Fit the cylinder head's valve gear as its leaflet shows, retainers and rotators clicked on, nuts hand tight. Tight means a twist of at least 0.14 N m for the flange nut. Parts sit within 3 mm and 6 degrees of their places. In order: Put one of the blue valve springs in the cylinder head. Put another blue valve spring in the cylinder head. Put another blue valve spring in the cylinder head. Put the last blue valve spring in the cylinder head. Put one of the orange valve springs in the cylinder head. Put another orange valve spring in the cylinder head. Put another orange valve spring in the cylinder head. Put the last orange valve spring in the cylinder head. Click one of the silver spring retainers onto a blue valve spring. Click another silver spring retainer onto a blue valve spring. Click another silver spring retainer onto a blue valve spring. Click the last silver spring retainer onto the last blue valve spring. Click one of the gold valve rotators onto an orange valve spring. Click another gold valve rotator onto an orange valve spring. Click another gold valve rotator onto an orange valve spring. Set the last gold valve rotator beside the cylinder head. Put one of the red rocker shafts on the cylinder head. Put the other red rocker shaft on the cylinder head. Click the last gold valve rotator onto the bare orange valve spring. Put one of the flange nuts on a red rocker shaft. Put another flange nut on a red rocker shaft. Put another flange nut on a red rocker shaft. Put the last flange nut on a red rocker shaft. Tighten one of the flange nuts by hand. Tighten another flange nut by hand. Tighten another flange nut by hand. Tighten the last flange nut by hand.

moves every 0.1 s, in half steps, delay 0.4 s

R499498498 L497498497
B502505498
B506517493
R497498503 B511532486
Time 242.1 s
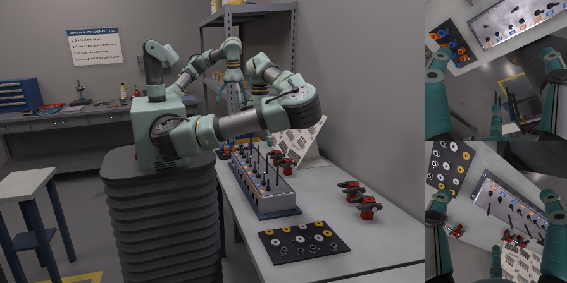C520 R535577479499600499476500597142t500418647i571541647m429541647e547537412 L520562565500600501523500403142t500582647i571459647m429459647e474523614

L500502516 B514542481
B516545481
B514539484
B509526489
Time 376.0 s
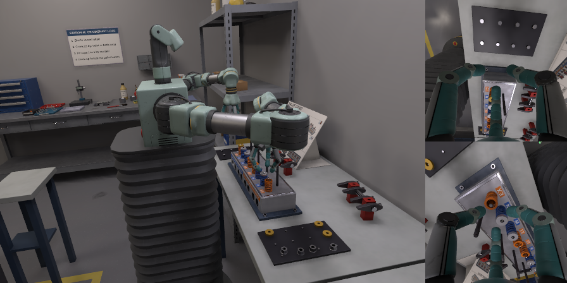C520 R542611475500600500436500577040t500472647i524514646m475514647e534551401 L520599613499600500572501570041t500528646i525486646m475486647e463548653

R483588405
R483592418
R484582438
R487564456
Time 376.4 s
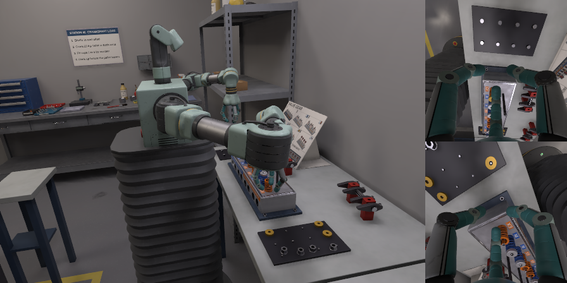C520 R539620453500600500436500577040t500472647i524514646m475514647e517555384 L520599613500600500572501570041t500528646i525486646m475486647e463548653

R492536475
hold
hold
hold
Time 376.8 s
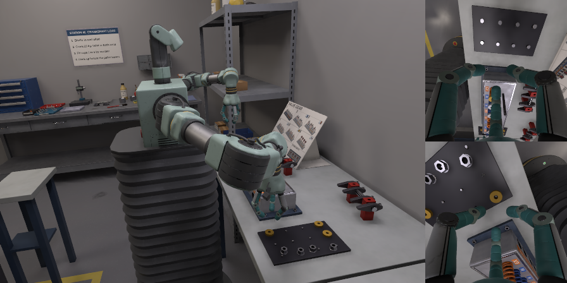C520 R537636439499600499436500577040t500472647i524514646m475514647e506559377 L520599613499600500572500570041t500528646i525486646m475486647e463548653

hold
hold
R498498501
hold
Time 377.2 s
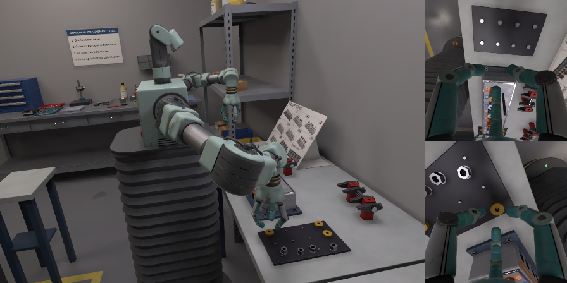C520 R536640437500600499436500577040t500472647i524514646m475514647e505560377 L520599613499600500572501570041t500528646i525486646m475486647e463548653

hold
R498498501
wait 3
R497514500t500501500m501500500
R497532500
R497546500
R497544500t500505500i497498501m504497500
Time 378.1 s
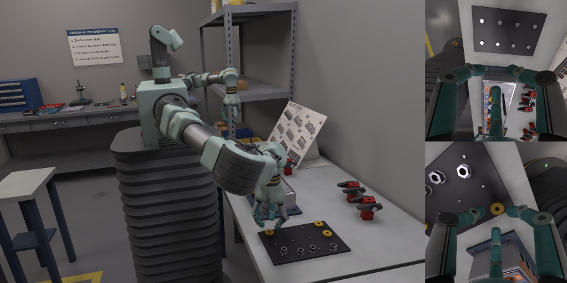C520 R536640437500600499436500577040t500472647i524514646m475514647e506560377 L520599613499600500572501570041t500528646i525486646m475486647e463548653

R497532500t500511500i490495501m510494500
R497516500t500506500i490495500m507496500
Rt500506499i494497499m506497499
Rt500504498i495497497m505497497
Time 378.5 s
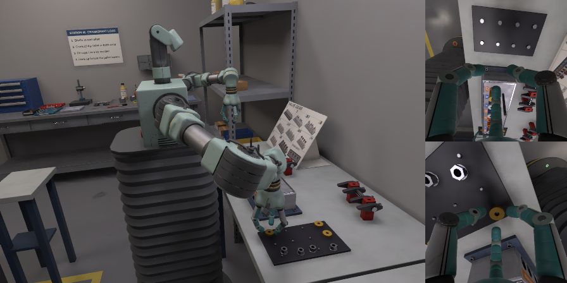C520 R536647437500600499436500577037t500474647i524513647m477513647e507563378 L520599613499600500572501570041t500528646i525486646m475486647e463548653

Rt500510495i488493493m513493493
Rt500515493i481489489m519489489
Rt500516492i479488488m521488488
hold
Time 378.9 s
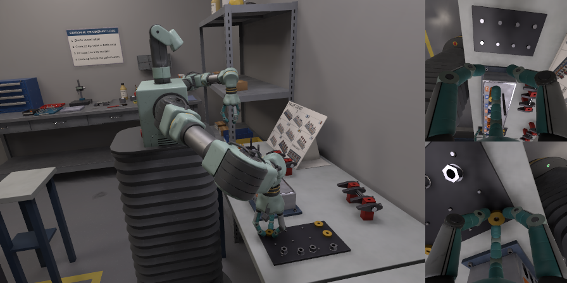C520 R536649437500600499436500577025t500481647i518510647m482510647e507564378 L520599613500600500572500570041t500528646i525486646m475486647e463548653

Ri480490489m521488488
R497494500
R497492500
R499484498
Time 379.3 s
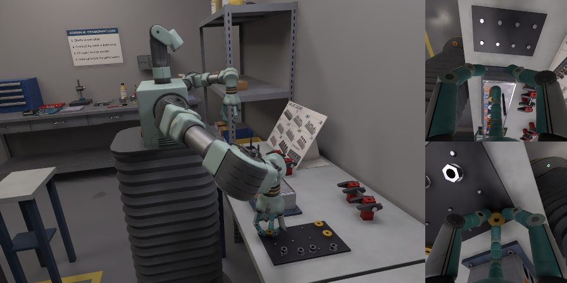C520 R536649437500600499436500577022t500482646i517509646m483510646e507564379 L520599613499600500572501570041t500528646i525486646m475486647e463548653

R500468500
R500444503e500476497
R501416520e514466504
R505398540
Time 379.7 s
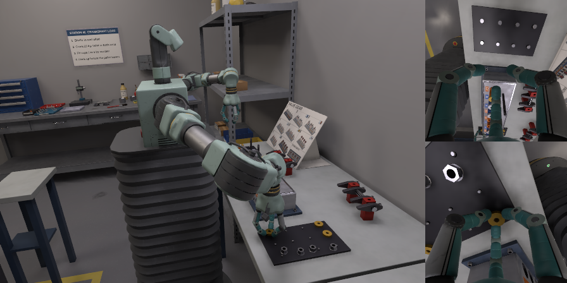C520 R536648437500600499436500577022t500483646i517509646m483510646e507564378 L520599613499600500572501570041t500528646i525486646m475486647e463548653

R511398566
R518406584
R521414597
R522416604
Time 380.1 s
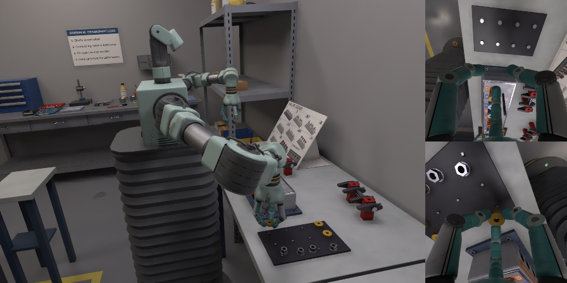C520 R537635440500600499436501577022t500483646i517509646m483510646e508558378 L520599613500600500572500570041t500528646i525486646m475486647e463548653

R517426611
R510438617
R499460623
R490476628
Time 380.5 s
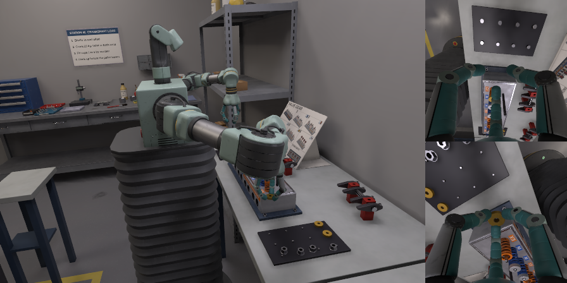C520 R540619456500600499436501577022t500483646i517509646m483510646e522555389 L521599613499600500572501570041t500528646i525486646m475486647e463548653

R484490631e578502633
R480494632
R476496630
R473496630
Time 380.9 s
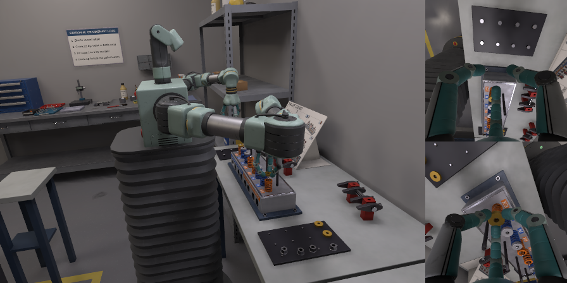C520 R541611478500600499436501577022t500483646i516509646m483510646e539553408 L520599613499600500572501570041t500528646i525486646m475486647e463548653

R475498628i481491490
R477498629
R482498628
R485502622
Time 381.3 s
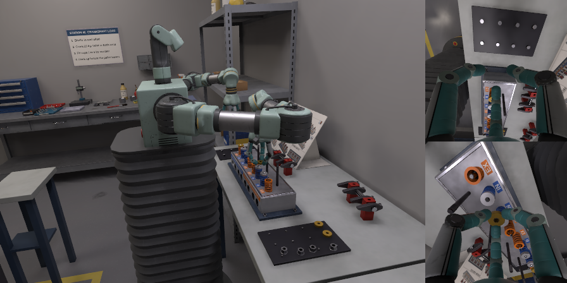C520 R538610502500600499436501577022t500483646i516509646m483510646e550553433 L520599613499600500572501570041t500528646i525486646m475486647e463548653

R491518591
R495532554
R498528520
hold
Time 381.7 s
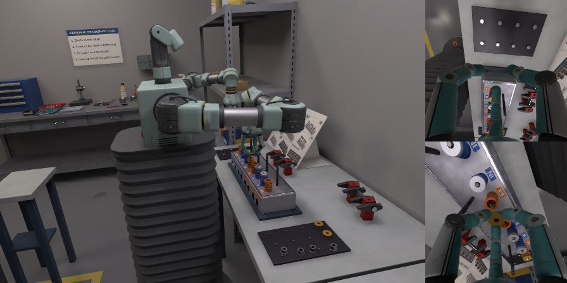C520 R534611526500600498436501577022t500483646i516509646m483510646e553554458 L520599613499600500572501570041t500528646i525486646m475486647e463548653

hold
hold
hold
hold
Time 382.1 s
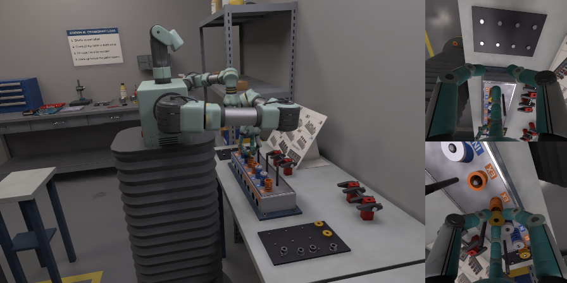C520 R534615533500600499436501577022t500483646i516509646m483510646e552558465 L520599613499600500572501570041t500528646i525486646m475486647e463548653

R499498498
R497500497
R499504496
R497508497
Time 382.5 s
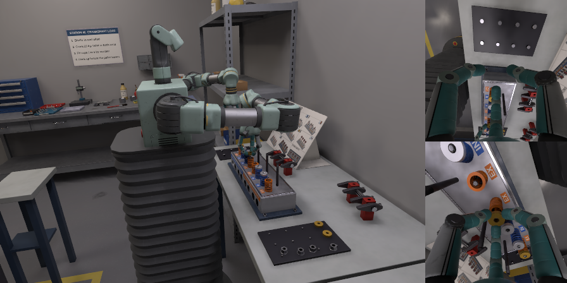C520 R534615533500600499436501577022t500483646i516509646m483510646e552558465 L520599613500600500572501570041t500528646i525486646m475486647e463548653

R497510497
R499510498
R499510498
R499510498i481492490m521487487
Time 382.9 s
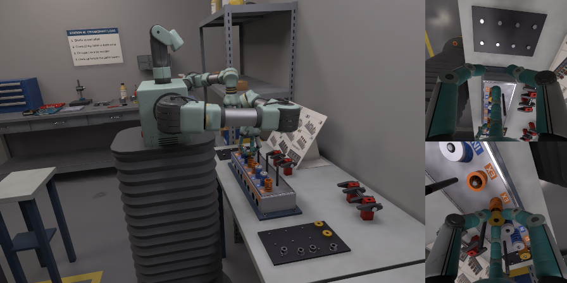C520 R534616533500600499436501577022t500483646i516509646m483510646e552558465 L520599613499600500572501570041t500528646i525486646m475486647e463548653

R499512498
R499512498
R500512500
R500512500
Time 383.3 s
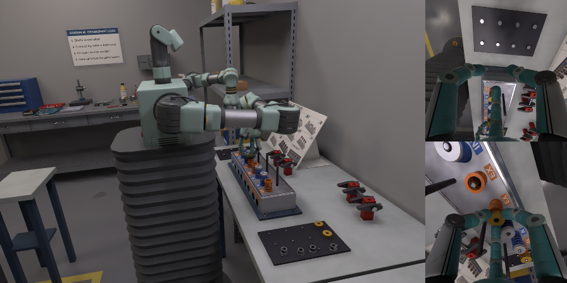C520 R534619533500600499436501577022t500483646i516509646m483510646e552560465 L520599613499600500572501570041t500528646i525486646m475486647e463548653

R499512498
R499496498
hold
hold
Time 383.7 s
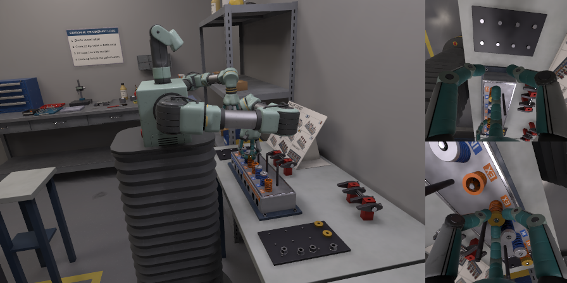C520 R534620533500600499436501577022t500482646i517510646m483509646e552561465 L520599613500600500572500570041t500528646i525486646m475486647e463548653

R500498500
hold
hold
Rt499510495i487495494m514492492
